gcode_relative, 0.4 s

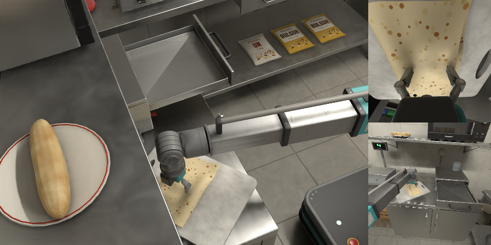R 847 -155 26, 0 0 -100, 59 -80 0, 64. Camera 959 414 1055, -17 -59 -79, -93 36 -8

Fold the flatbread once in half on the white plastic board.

G91 G1 X0.1 Y-0.1 Z-5.3
